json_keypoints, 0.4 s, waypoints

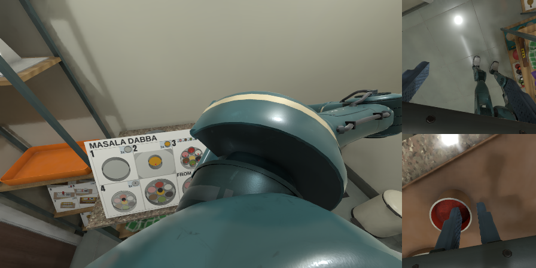R -48 -674 889, 1 0 -100, -47 88 -1, 24. L 439 330 1263, 0 0 -100, 0 -100 0, 110. Base. Head -66 43. Camera 63 -76 1440, 30 -67 -68, -91 -41 0
{"right": {"points": [-49.2, -673.6, 1009.3, -38.0, -693.5, 889.4, -58.4, -654.9, 889.1]}, "left": {"points": [438.8, 329.9, 1383.2, 439.0, 264.9, 1263.2, 438.8, 394.9, 1263.2]}, "base": [0.0, 0.0, 0.000], "head": [-1.152, 0.750]}

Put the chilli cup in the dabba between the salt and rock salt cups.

{"right": {"points": [-48.7, -674.4, 1007.3, -43.5, -683.0, 887.3, -52.9, -665.4, 887.3]}, "left": {"points": [438.9, 330.0, 1384.1, 439.0, 265.0, 1264.2, 438.8, 395.0, 1264.1]}, "base": [-0.3, -0.3, 0.000], "head": [-1.149, 0.750]}
